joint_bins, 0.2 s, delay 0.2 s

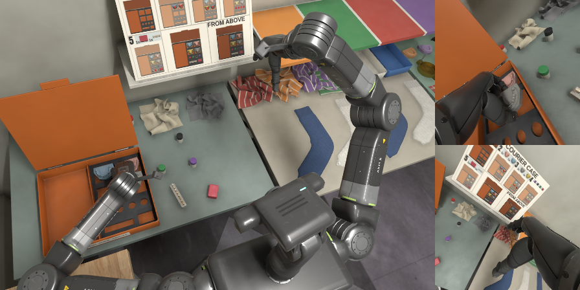R joints 129 30 -68 81 -95 111 -130, 471 -149 1306, -1 0 -100, 100 0 -1, 96, tips 15 -12 123, 21 106 124, 4 106 125, -13 107 122, -28 104 102. L joints 69 66 -72 119 47 -67 57, 485 277 867, 2 0 -100, -100 1 -2, 37, tips 14 -11 124, 15 -81 125, 6 -45 63, -10 -42 56, -22 -42 51. Torso joints 250. Base. Camera -26 212 1901, 46 -23 -86, -34 -94 7

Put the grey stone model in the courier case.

128 128 128 128 128 128 128 255 128 128 128 128 128 128 128 128 128 128 128 128 128 128 128 128 128 128 128 127 128 129 57 128 128 128 128 128 128 128 128 128 128 128 128 128 128 128 128 128 128 128
